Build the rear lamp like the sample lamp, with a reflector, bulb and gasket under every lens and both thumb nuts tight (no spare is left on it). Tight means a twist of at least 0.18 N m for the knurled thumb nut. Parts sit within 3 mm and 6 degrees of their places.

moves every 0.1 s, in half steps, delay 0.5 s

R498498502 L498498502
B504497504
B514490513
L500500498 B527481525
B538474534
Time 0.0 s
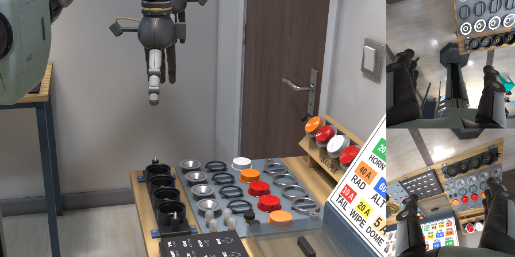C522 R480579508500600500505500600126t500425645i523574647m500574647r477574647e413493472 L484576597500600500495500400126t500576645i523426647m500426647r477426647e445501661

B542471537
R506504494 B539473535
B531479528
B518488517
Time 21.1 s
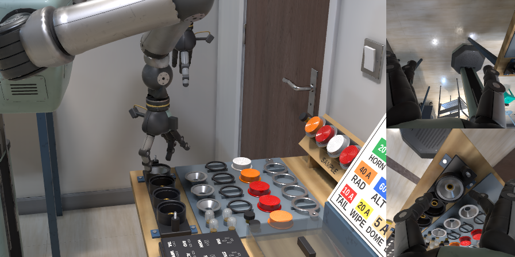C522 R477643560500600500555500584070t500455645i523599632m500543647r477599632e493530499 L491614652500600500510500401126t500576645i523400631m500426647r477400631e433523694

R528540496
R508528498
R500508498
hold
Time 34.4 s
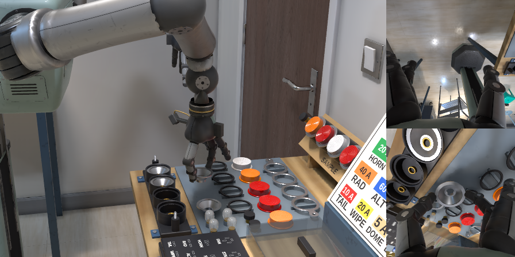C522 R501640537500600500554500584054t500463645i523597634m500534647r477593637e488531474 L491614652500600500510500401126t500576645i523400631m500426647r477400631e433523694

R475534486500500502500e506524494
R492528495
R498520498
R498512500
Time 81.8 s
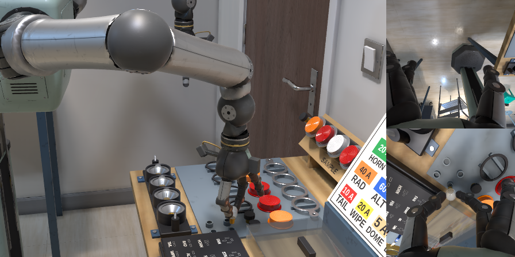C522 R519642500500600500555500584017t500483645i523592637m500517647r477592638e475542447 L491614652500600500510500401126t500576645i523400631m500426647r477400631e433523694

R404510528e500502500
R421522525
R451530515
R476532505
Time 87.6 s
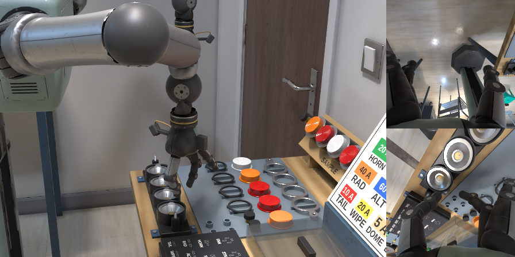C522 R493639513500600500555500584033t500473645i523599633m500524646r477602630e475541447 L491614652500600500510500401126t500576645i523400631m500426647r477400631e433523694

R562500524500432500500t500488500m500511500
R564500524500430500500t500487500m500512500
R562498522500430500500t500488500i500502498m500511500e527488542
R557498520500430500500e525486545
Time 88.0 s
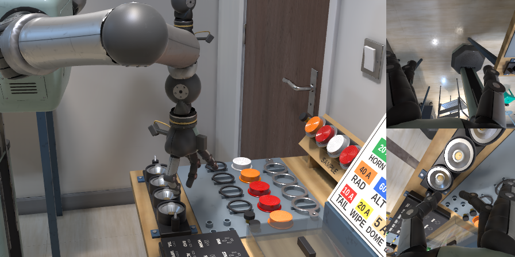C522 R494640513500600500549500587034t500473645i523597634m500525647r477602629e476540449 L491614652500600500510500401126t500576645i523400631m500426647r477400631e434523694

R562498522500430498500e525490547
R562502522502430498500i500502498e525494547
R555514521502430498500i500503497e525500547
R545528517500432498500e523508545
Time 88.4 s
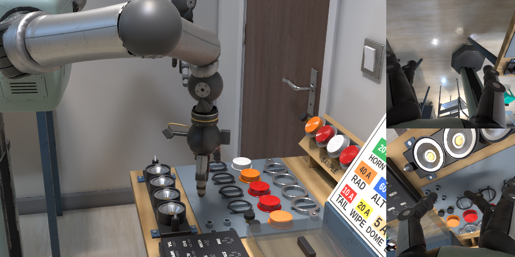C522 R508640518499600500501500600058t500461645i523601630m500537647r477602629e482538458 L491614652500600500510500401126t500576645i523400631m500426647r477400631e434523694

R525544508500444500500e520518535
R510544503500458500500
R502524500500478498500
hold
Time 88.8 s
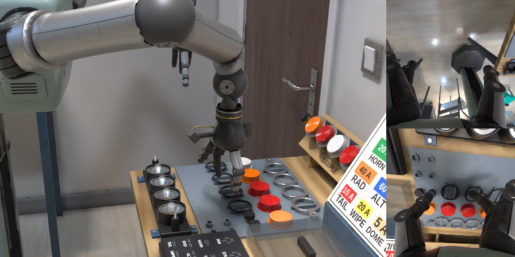C522 R521640523500600500450500587070t500455645i523600631m500543647r477602629e487536467 L491614652500600500510500401126t500576645i523400631m500426647r477400631e433523694

R496498498
hold
R498504498
R498520498
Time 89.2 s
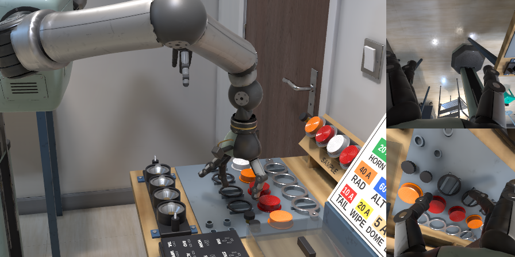C522 R527649525499600500422499562070t500455645i523601631m500543647r477602629e490539473 L491614652500600500510500401126t500576645i523400631m500426647r477400631e433523694

R498534498
R496530498
R496520496
R498512498
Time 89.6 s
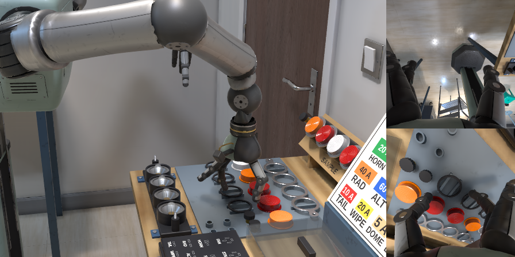C522 R527649525500600500421500562070t500455645i523601631m500543647r477602629e490539472 L491614652500600500510500401126t500576645i523400631m500426647r477400631e433523694

R498508498
R498504498
R500502498
R500500498
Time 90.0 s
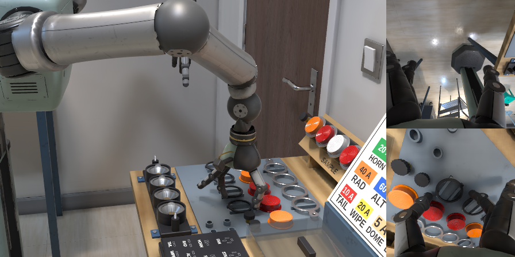C522 R526655525500600500421500562070t500455645i523601631m500543647r477602629e491543473 L491614652500600500510500401126t500576645i523400631m500426647r477400631e433523694

R498500498500498500500
hold
hold
Rt500502500i500502498m500498500
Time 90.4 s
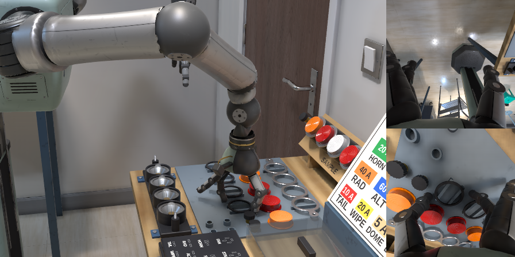C522 R526657525500600500421500562070t500455645i523601631m500543647r477602629e491544473 L491614652500600500510500401126t500576645i523400631m500426647r477400631e433523694

Rt500504500m500495500
hold
Rt500504500m500495500
Rt500505500m500495500
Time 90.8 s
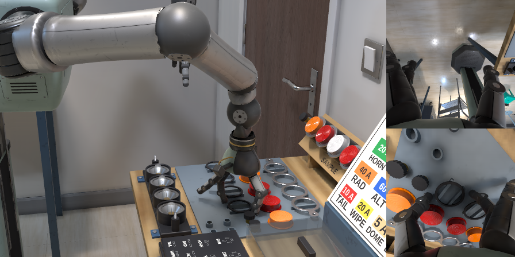C522 R526657525500600500421500561069t500455645i523600631m500542647r477602629e491544473 L491614652500600500510500401126t500576645i523400631m500426647r477400631e433523694

Rm500495500
Rt500505500m500495500
Rt500505500m500495500
Rt500501499m500498499
Rt500502499i500501499m500495499r500497502
Ri500499500r500496503
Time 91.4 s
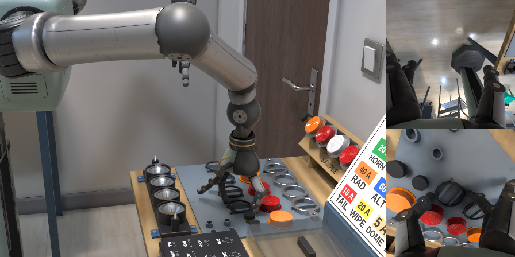C522 R526657525500600500421500561057t500461645i523600632m500536647r477602629e491544473 L491614652500600500510500401126t500576645i523400631m500426647r477400631e433523694

Rt500504499i500499501r500495504
Ri500499500r500495504
hold
Rt500503500i500500499r500496503
R498490498i500497502
R500464498
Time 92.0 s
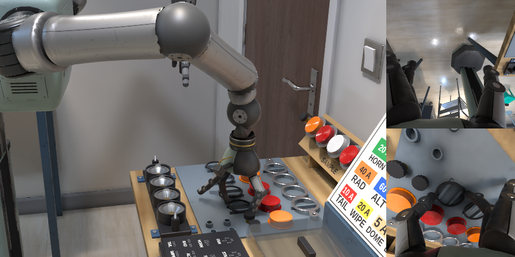C522 R526657525500600500421500561055t500462645i523597634m500534647r477599632e491544473 L491614652500600500510500401126t500576645i523400631m500426647r477400631e433523694

R498442498
R492434497e485460489
R477438491e483462483
R451456481e476472465
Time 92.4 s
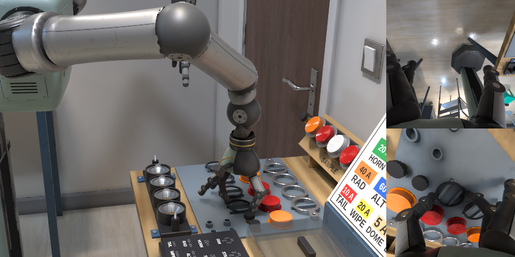C522 R526657525500600500421500561054t500462645i523597634m500534647r477595635e491544473 L491614652500600500510500401126t500576645i523400631m500426647r477400631e433523694

R426476473e471484452
R408490468e466494444
R402494466e464498444
R398498464e464502444
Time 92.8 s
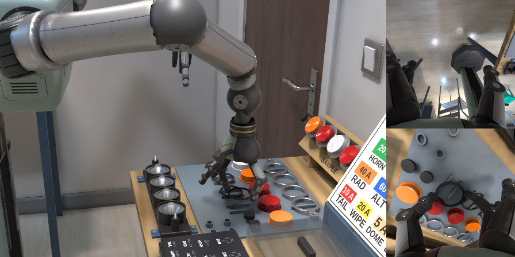C522 R526645524500600500421500561054t500462645i523594636m500534647r477594636e488536470 L491614652500600500510500401126t500576645i523400631m500426647r477400631e433523694

R400500466e465506448
R410506472e471510458
R428514476e480526463
R457522485e493536476
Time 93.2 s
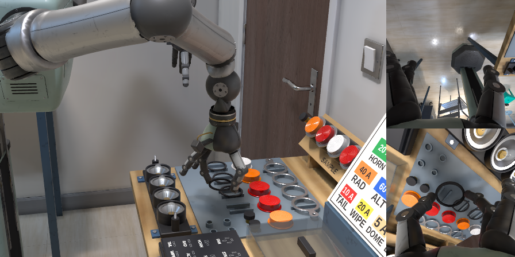C522 R509641519500600500421500561054t500462645i523594636m500534647r477594636e480534458 L491614652500600500510500401126t500576645i523400631m500426647r477400631e433523694

R479526491
R494520496
R498512498
R498508498
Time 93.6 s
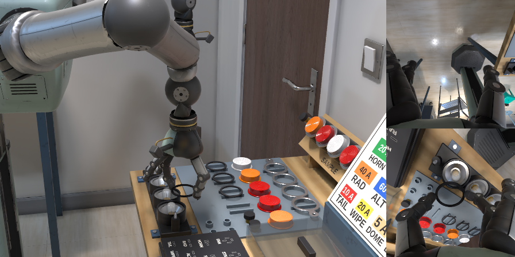C522 R489641512500600500421500561054t500462645i523594636m500534647r477594636e474537448 L491614652500600500510500401126t500576645i523400631m500426647r477400631e433523694

R498506498
hold
hold
hold
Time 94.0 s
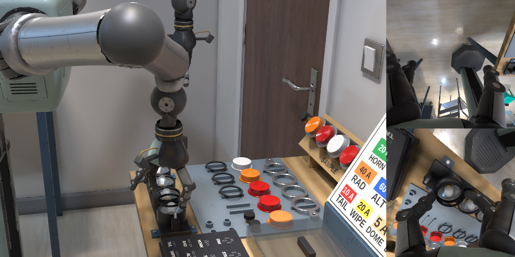C522 R485646510500600500421500561054t500462645i523594636m500534647r477594636e474541446 L491614652500600500510500401126t500576645i523400631m500426647r477400631e434523694

R500498500
hold
hold
hold
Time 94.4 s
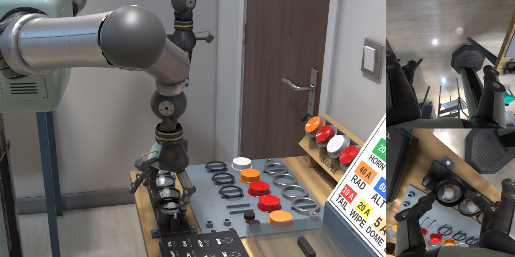C522 R485648510500600500421500561054t500462645i523594636m500534647r477594636e474542446 L491614652500600500510500401126t500576645i523400631m500426647r477400631e433523694

Rt500502500m500497500
Rt500501500m500499500
Rt500499500m500501500
Rm500501500
Rt500498500m500501500
Rt500498500m500501500
Rt500495500i500501500m500505500r500501500
Rt500493500i500505497m500508500r500504497
Rt500495500i500506495r500506495
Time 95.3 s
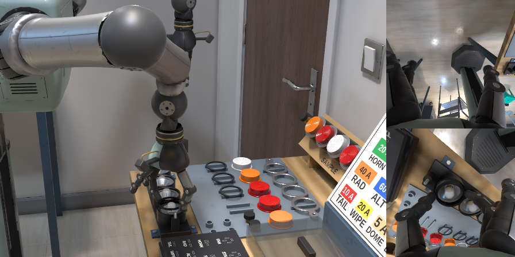C522 R485647510500600500421500561056t500461645i523594636m500535647r477594636e474542446 L491614652500600500510500401126t500576645i523400631m500426647r477400631e433523694

Ri500506495r500505496
Rr500506495
Ri500503498
R506484504i500503497
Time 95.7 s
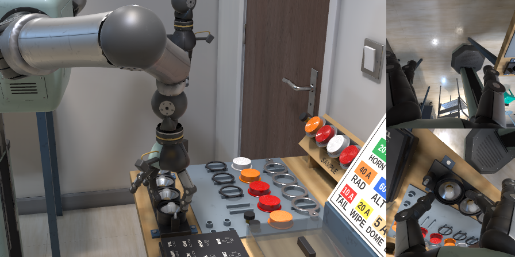C522 R485647510500600500421500561063t500458645i523596635m500539647r477596635e474542446 L491614652500600500510500401126t500576645i523400631m500426647r477400631e433523694

R517456513i500502498r500502498
R536452532
R560474554
R576494569r500502498e555486577
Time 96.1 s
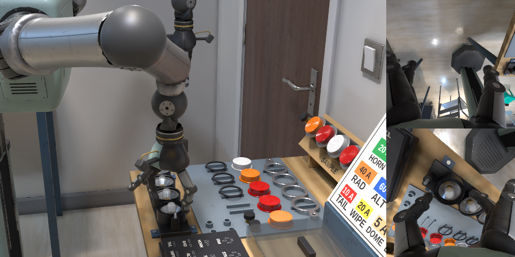C522 R485647510500600500421500561070t500455645i523600631m500543647r477600631e474542446 L491614652500600500510500401126t500576645i523400631m500426647r477400631e433523694

R581500575r500503497e553490583
R581498575e547496583
R583496573502500498500e543502583
R578502569e537506582
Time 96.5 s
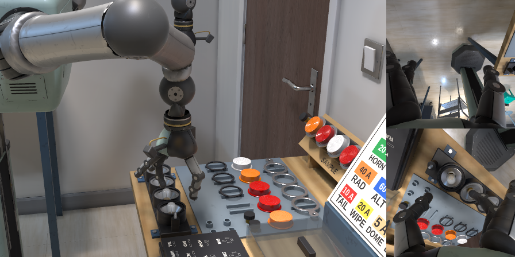C522 R493640517500600500421500561070t500455645i523602630m500543647r477600631e478537452 L491614651500600500510500401126t500576645i523400631m500426647r477400631e433523694

R566514562
R547532545
R523548523r500504497
R508544505
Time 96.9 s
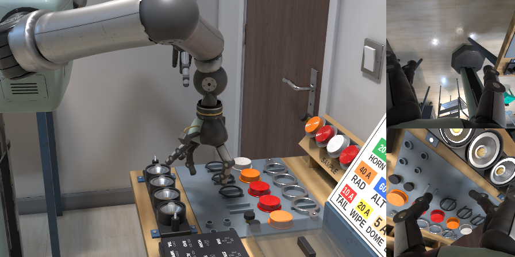C522 R512640533499600500421500561070t500455645i523602630m500543647r477600631e489536471 L491614652500600500510500401126t500576645i523400631m500426647r477400631e433523694

R500522498r500502498
hold
hold
hold
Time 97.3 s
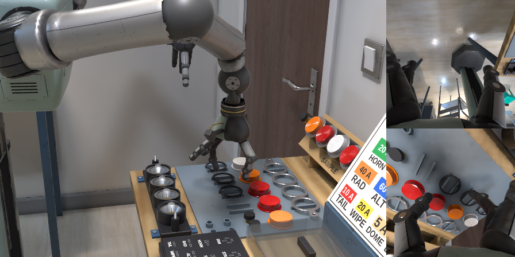C522 R523647543500600500421500561070t500455645i523602630m500543647r477601631e494541484 L491614652500600500510500401126t500576645i523400631m500426647r477400631e433523694

R498516498
R498532498
R498532498
R498522498
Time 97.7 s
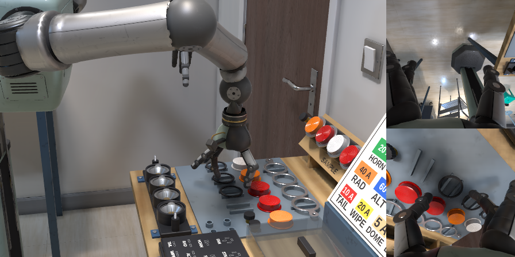C522 R523650543500600500421500561070t500455645i523602630m500543647r477603629e495543484 L491614652500600500510500401126t500576645i523400631m500426647r477400631e433523694

R498512498
R496508498
R496506498
hold
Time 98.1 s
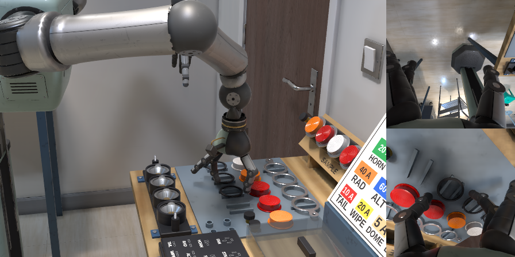C522 R523655543500600500421500561070t500455645i523602630m500543647r477603629e495546485 L491614652500600500510500401126t500576645i523400631m500426647r477400631e433523694

hold
hold
Rt500503500m500497500
Rt500505500m500495500
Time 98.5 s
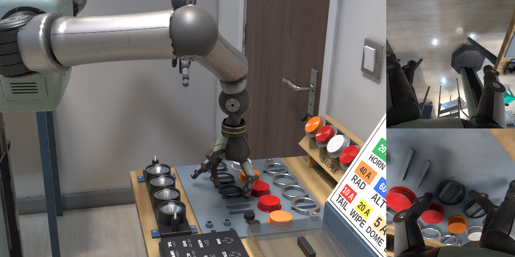C522 R523657543500600500421500561070t500455645i523602630m500543647r477603629e496548485 L491614652500600500510500401126t500576645i523400631m500426647r477400631e433523694

hold
Rt500505500m500495500
Rt500505500m500495500
Rt500505500m500495500
R498500498t500505500m500495500
Rt500505500m500495500
Rt500502499i500499501m500496499r500499501
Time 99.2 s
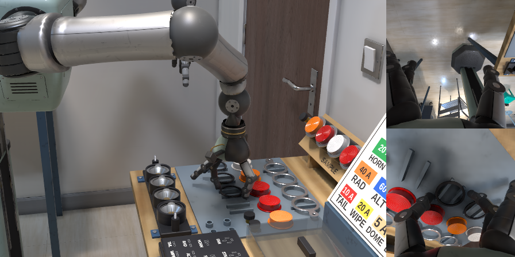C522 R523658543500600500421500561062t500459645i523602630m500539647r477603629e496548485 L491614652500600500510500401126t500576645i523400631m500426647r477400631e433523694

Ri500496503m500496499r500495504
Ri500494505r500494505
Rt500502500i500494505r500494505
Ri500495504r500495504
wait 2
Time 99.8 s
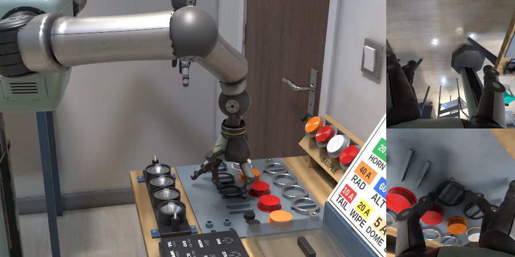C522 R523658543500600500421500561055t500463645i523601630m500535647r477602630e496548485 L491614652500600500510500401126t500576645i523400631m500426647r477400631e433523694

R498470496
R498440496t500503500i500499501r500498501e492462495
R494430496e490454493
R484434493
R457450483
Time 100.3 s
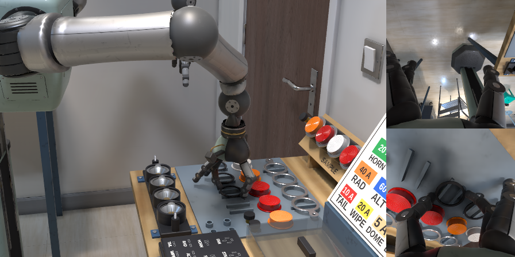C522 R523658543500600500421500561055t500462645i523595636m500535646r477595635e496548485 L491614652500600500510500401126t500576645i523400631m500426647r477400631e433523694

R430470472
R413486461
R403494460e479494451
R401498460e479496453
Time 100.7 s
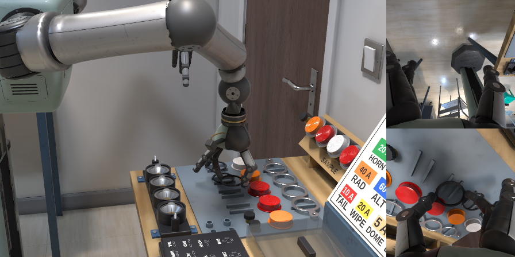C522 R522646543500600500421500561055t500462645i523594636m500535646r477593637e493539482 L491614652500600500510500401126t500576645i523400631m500426647r477400631e433523694

R403500460e479500457
R411506461
R426512467
R453520479
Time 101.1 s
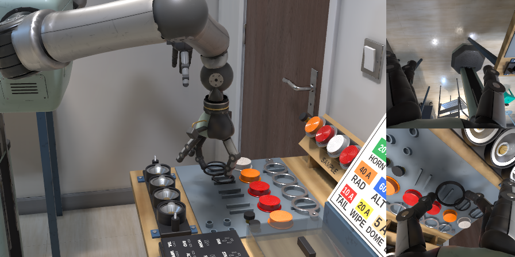C522 R507641537501600500421500561055t500462645i523594637m500535646r477593637e488536471 L491614652500600500510500401126t500576645i523400631m500426647r477400631e433523694

R477526489
R492522497
R496514500
R498508500
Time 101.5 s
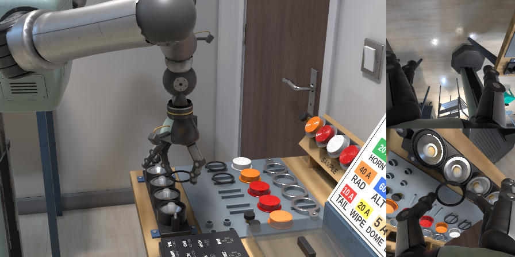C522 R487641529501600501421500561054t500462645i523594637m500535646r477593637e484537462 L491614652500600500510500401126t500576645i523400631m500426647r477400631e433523694

R498506500
hold
hold
hold
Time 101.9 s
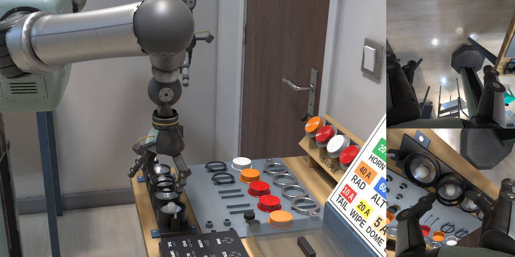C522 R483646527500600500421500561054t500462645i523594637m500535646r477593637e485541462 L491614652500600500510500401126t500576645i523400631m500426647r477400631e434523694

Rt500501500m500498500
Rt500501500m500499500
Rt500499500m500501500
Rm500501500
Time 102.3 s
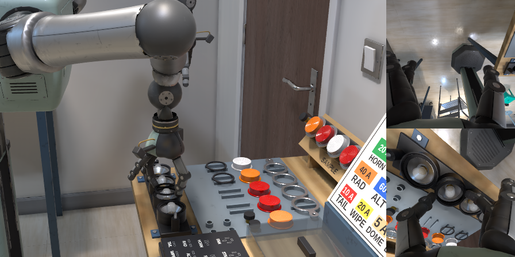C522 R483647527500600500421500561055t500462645i523594637m500535647r477593637e485541462 L491614652500600500510500401126t500576645i523400631m500426647r477400631e433523694

Rt500498500m500501500
Rt500498500m500502500
Rt500495500i500501500m500505500
Rt500494500i500505496m500507500r500505496
Ri500506495r500507495
Ri500507494r500507495
Ri500507494r500506496
Ri500506494r500504497
R504484504
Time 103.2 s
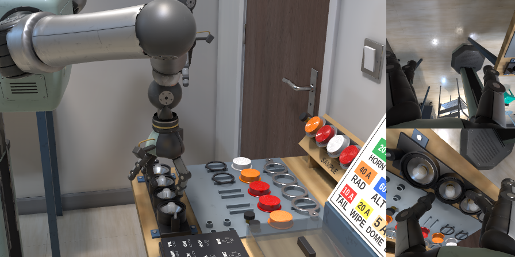C522 R483647527500600500421500561061t500459645i523595636m500539647r477593637e485541462 L491614652500600500510500401126t500576645i523400631m500426647r477400631e433523694

R515456515i500503497
R534450536i500502498e508462534
R556472561e524476563
R573494576e533494578
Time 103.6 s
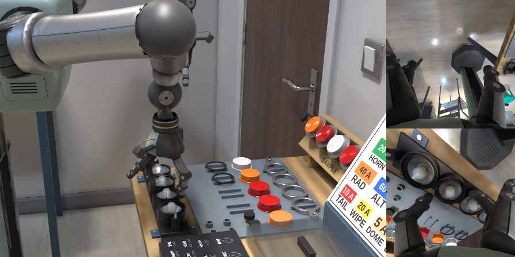C522 R483647527500600500421500561070t500455645i523600632m500543647r477601631e485541462 L491614652500600500510500401126t500576645i523400631m500426647r477400631e433523694

R577500577
R577500573i500502498
R577498571
R570502568
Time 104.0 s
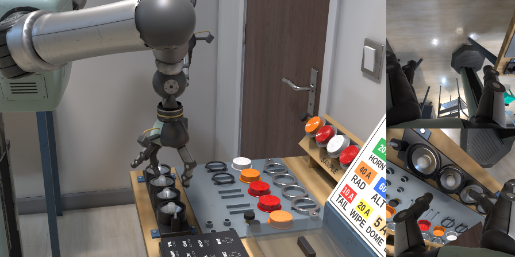C522 R488640532500600500421500561070t500455645i523599632m500543647r477603629e487535469 L491614651500600500510500401126t500576645i523400631m500426647r477400631e434522694

R562514564i500505495
R547530551
R526548528e511530547
R508544507
